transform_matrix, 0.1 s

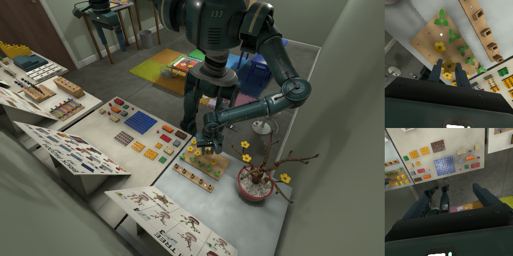R 408 -266 454, 0 0 -100, 0 -100 0, 110. L 425 236 85, 0 0 -100, 63 -78 0, 31. Base. Camera 839 421 779, -54 -36 -76, -56 83 1
right matrix: 1.000 0.000 0.000 0.408 0.000 -1.000 0.000 -0.266 0.000 0.000 -1.000 0.454; gripper: 0.110
left matrix: 0.778 0.628 0.001 0.425 0.628 -0.778 0.001 0.236 0.001 0.000 -1.000 0.085; gripper: 0.031
base: 0.000 0.000 0.000

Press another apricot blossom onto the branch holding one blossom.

right matrix: 1.000 0.000 0.000 0.408 0.000 -1.000 0.000 -0.266 0.000 0.000 -1.000 0.455
left matrix: 0.789 0.614 0.002 0.437 0.614 -0.789 0.002 0.260 0.003 0.000 -1.000 0.141; gripper: 0.026
